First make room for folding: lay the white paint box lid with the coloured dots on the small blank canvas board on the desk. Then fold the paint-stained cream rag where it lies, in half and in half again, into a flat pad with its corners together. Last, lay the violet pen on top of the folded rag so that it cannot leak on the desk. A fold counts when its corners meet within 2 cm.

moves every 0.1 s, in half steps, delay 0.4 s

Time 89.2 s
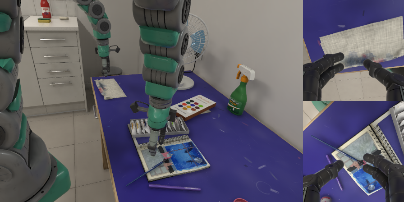C529 R518598359500600501521499598036t500473645i512526646m488525647e505475325 L451597498505600502518502402036t500527646i512474647m488474647e405490468

R513502480 L503500499500494500500
hold
L500500500
hold
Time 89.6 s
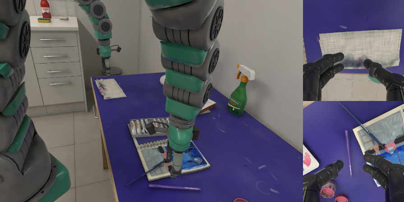C529 R530599343500600501504499600036t500473645i512526646m488525647e509480308 L453597497506600503535500406036t500527646i512474647m488474647e406490467

Rm500501500
Rt500493503i500507502m500508502
Rt500480505i500522504m500522504
Rt500462503i500533503m500533502
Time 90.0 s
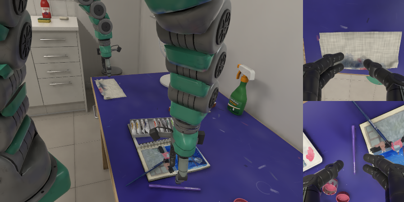C529 R531599340500600501501499600036t500473645i512526646m488525647e509481306 L453597497506600503537500407036t500527646i512474647m488474647e407490467

Rt500463499i500539498m500539498
Rt500473496i500528496m500529496
Rt500486495
Rt500493497
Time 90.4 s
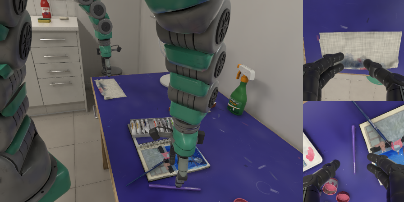C529 R531599340500600501501499600062t500460649i512540650m488539650e509481306 L453597497506600503537500407036t500527646i512474647m488474647e407490467

hold
Rt500504500i500498500m500498500 L501502498
Rt500513500i500492500m500492500 L506516494502500497500
Ri500489500m500489500 L512534489503500495500
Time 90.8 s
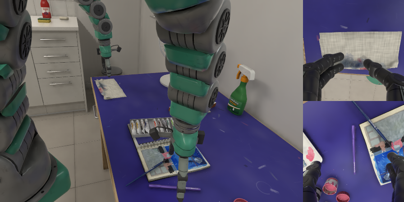C529 R531599340500600501501499600126t500427646i512573647m488573647e509481306 L453597497506600503537500407036t500527646i512474647m488474647e407490467

Rt500510499i500489499m500490499 L518554483507498493500
Rt500507500i500490499m500491499 L518564481507498493500e513534502
Rt500506500i500489499m500490499 L512558489504500493500e508536506
Rt500505500i500488500m500489500 L506546494
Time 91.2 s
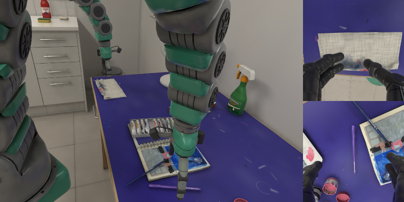C529 R531599340500600501501499600117t500434646i512568647m488568648e509481306 L454599496507600504537501407036t500527646i512474647m488474647e407490467

Rt500505500i500487499m500488500 L501532498501500498500
Rt500506500i500487494m500488496 L498522499
Rt500507500i500487489m500488492
Rt500508500i500488486m500487486
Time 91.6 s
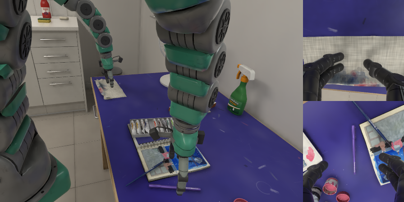C529 R531599340500600501501499600094t500443646i512554646m488555646e509481306 L457612494511599508538503407036t500527646i512474647m488474647e410497467

Rt500509496i500489490m500488488 L500506500
Rt500509492i500490495m500489492
Rt500509489i500491498m500490497 Lt500499500
Rt500512487i500492499m500490499
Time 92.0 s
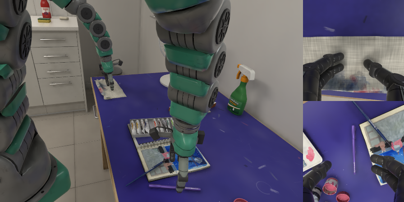C529 R531599340500600501501499600070t500450646i512536638m488539641e509481306 L457615494511599508538503408036t500528646i512474647m488474647e411499468

Rt500511491m500495499
Rt500508495i500495500m500495500
Rt500506499i500496500m500496500
Rt500505500
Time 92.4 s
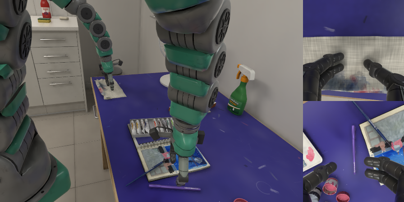C529 R531599340500600501501499600045t500463636i512524631m488525631e509481306 L457615494511599508538503408036t500528645i512474647m488474647e411500468

Rt500508500
Rt500506500
Rt500505500
Rt500500499i500499500m500498500 Lt500499500
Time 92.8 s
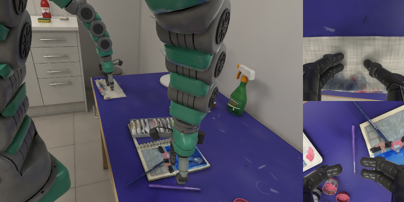C529 R531599340500600501501499600028t500473629i512518630m488519631e509481306 L457615494511599508538503408036t500527645i512474647m488474647e411500468

Rt500501500i500500501m500499500 L495506497
Ri500501500m500501500 L490506493500498500500
Ri500501500m500501500 L487504494500496500500
Rt500501500 L486504496500496500500m500499500
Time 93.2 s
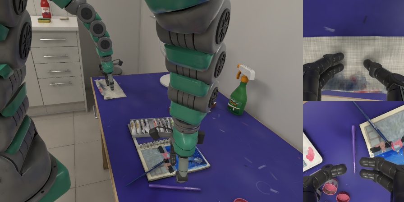C529 R531599340500600501501499600020t500480629i512518630m488518631e509481306 L457615494511599508538503408036t500527645i512474647m488474647e411500468

L491504496
Ri500499500
hold
Lt500501501
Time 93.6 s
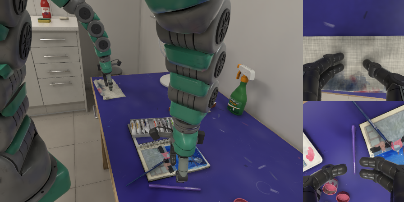C529 R531599340500600501501499600020t500481629i512518631m488518631e509481306 L455615492511599508540503408035t500526645i512474647m488475646e410498468

Lt500502501m500499501
L505504503
L514504507
L524504511500502500500
L527504513
L524504514502502501500t500502500
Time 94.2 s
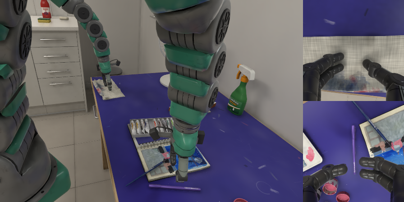C529 R531599340500600501501499600019t500481629i512517631m488518631e509481306 L455615492511599508540503408035t500526645i512474647m488474646e409498468

L522504510502502501500
L516504505
L508504503
L503504502
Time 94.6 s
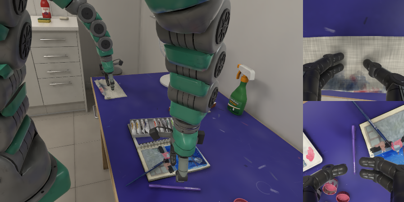C529 R531599340500600501501499600019t500481629i512517631m488518631e509481306 L458615494511599508539503408036t500527646i512474647m488474647e412500468

hold
Lt500503501i500498500m500498501
L502496501t500509501i500493500m500491501
L502484501t500517500i500487500m500484500
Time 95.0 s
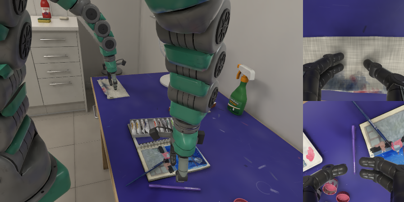C529 R531599340500600501501499600019t500481629i512517631m488518631e509481306 L461615495510599508538503408036t500527645i512474647m488474647e415501468

L501474503t500521499i500484500m500479499
L499468502t500517499i500482500m500482499
L494476501t500515500i500482500m500484500
L489488502496500502500t500509500i500487500m500490500
L483496503495498504500
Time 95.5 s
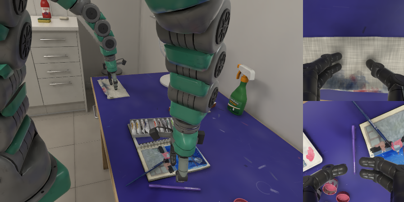C529 R531599340500600501501499600019t500481629i512517631m488518631e509481306 L462614495511599508538503408051t500535646i512468647m488467647e415500467

L482498502496498507500
L480498501496498507500
L481498500497498505500
L482498502497498505500
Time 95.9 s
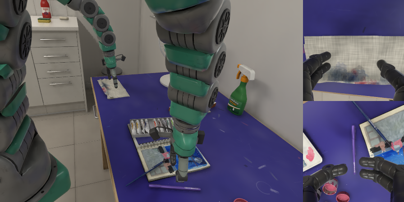C529 R531599340500600501501499600019t500481629i512517631m488518631e509481306 L460609496510599507538503408091t500555646i512448647m488446647e413497467

L482496502496498507500
L482496502496498507500
L483498501497498505500
L482498502497498505500
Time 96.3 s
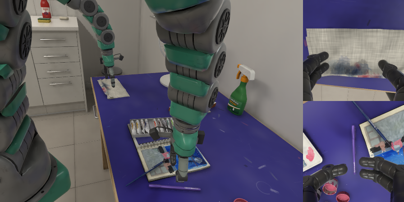C529 R531599340500600501501499600019t500481629i512517631m488518631e509481306 L456608496507600505540502408095t500557645i512445647m488445647e411496468

L482498502497496505500
L489498502497498505500
L494498501
hold
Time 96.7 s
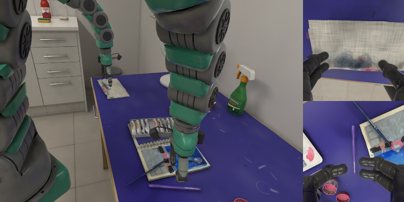C529 R531599340500600501501499600019t500481629i512517631m488518631e509481306 L452608496503600502541500409095t500557645i512445647m488445647e411496469

hold
hold
L491510492500488500500
L483518486500478500500e482508502
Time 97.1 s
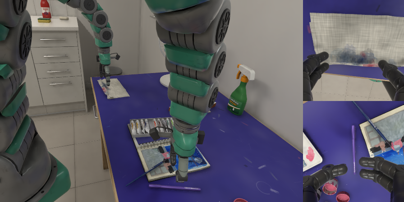C529 R531599340500600501501499600019t500481629i512517631m488518631e509481306 L450607497500600500542500409095t500557645i512445647m488445647e410496469

L486522488500482500500
L494520494
L497518498
L497514498
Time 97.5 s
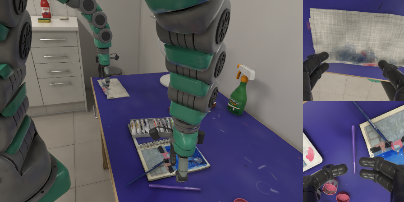C529 R531599340500600501501499600019t500481629i512517631m488518631e509481306 L448608496499600500548500412095t500557645i512445647m488445647e410496469

L494510498
L492506497500498500500
L492504497
L491504496500498500500
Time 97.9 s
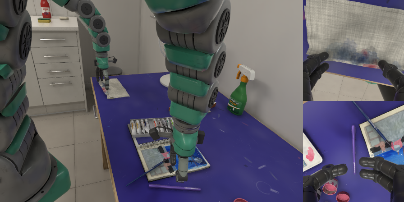C529 R531599340500600501501499600019t500481629i512517631m488518631e509481306 L447612494500600500552500415095t500557645i512445647m488445647e408499470

L491504496500498500500
L491502496500498500500
hold
L498500499
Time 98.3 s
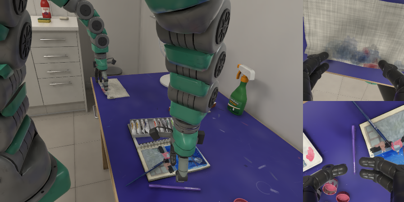C529 R531599340500600501501499600019t500481629i512517631m488518631e509481306 L445614494500600500553500415095t500557645i512445647m488445647e407499471

hold
hold
L500490500t500495500i500501499m500502500
L498476499t500490500i500507499m500508500
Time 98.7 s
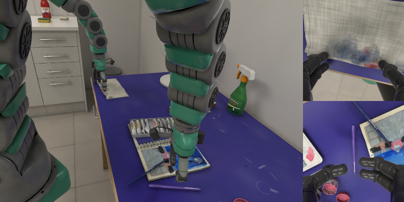C529 R531599340500600501501499600019t500481629i512517631m488518631e509481306 L444614493500600500554500416095t500557645i512445647m488445647e406499471

L500466500t500487500i500511500m500512500
L503462499t500491500i500512500m500512500
L510470499500502500500t500495500i500513500m500512500
L516482501501504498500t500497500i500512500m500512500
L519488503502506497500t500496500i500512500m500512500
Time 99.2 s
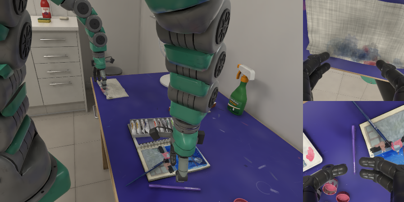C529 R531599340500600501501499600019t500481629i512517631m488518631e509481306 L443611493500600500554500416084t500550645i512449646m488449647e405497470

L522490503502506497500t500494500i500512500m500512500
L522490503501506498500t500489500i500505500m500505500
L522488503501506498500t500488500i500505500m500505500
L522488503502506497500t500499500i500502500
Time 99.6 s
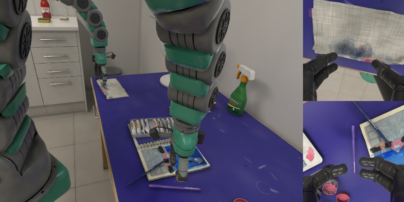C529 R531599340500600501501499600019t500481629i512517631m488518631e509481306 L446605493501600501552500414060t500542645i512466647m488465647e405493468

L522490500502506497500t500495499i500508499m500508499
L521490502501506498500t500496500i500501500m500501500
L521488502501506498500t500494499i500502499m500502499
L521488502501506498500t500499500i500498500m500498500
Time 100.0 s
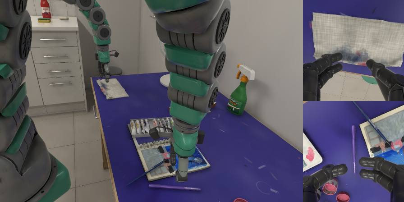C529 R531599340500600501501499600019t500481629i512517631m488518631e509481306 L451603494502600501548500412042t500532645i512472647m488472647e407493467

L521488502502506497500t500499500
L521490502502506497500
L519490503501506498500
L513494502
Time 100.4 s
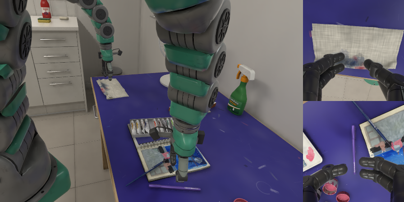C529 R531599340500600501501499600019t500481629i512517631m488518631e509481306 L455601494504600502544500410035t500528645i512476646m488476646e410492466

hold
hold
hold
L497516498502500497500
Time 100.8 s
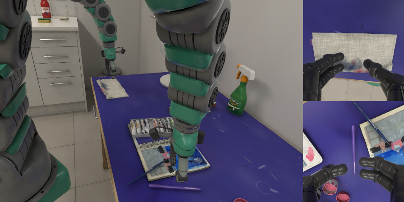C529 R531599340500600501501499600019t500481629i512517631m488518631e509481306 L459599495506600503540500408036t500527645i512474646m488474646e412491465

L493534496506500494500
L494550494507500493500
L493560493507500493500
L496554495e495532511
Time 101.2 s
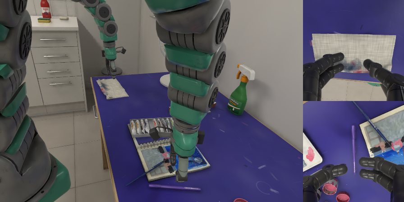C529 R531599340500600501501499600019t500481629i512517631m488518631e509481306 L460599494506600503540501408036t500527645i512474646m488474646e413491465

L498542499
L500530500
L498522499
hold
